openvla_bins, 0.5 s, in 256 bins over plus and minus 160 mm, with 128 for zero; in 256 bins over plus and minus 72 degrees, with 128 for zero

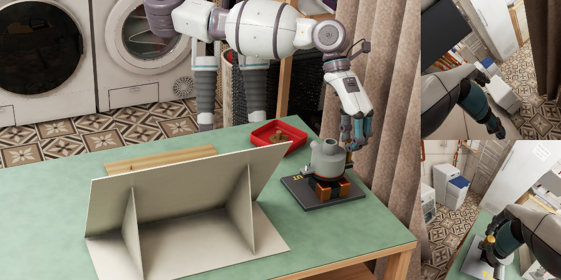R 339 -1 1694, -2 84 54, 31 52 -80, 16, tips 20 40 153, 35 76 155, 9 77 154. L 923 -224 1963, -2 84 53, -12 -53 84, 119, tips 21 13 152, 30 -130 154, 6 -130 154. Camera 1035, 2 -85 -53

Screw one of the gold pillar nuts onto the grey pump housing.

127 125 127 128 139 135 8 125 111 134 130 139 131 128 137 131 128 128 128 128 128 128 255 128 128 128 128 128 128 128 128 128
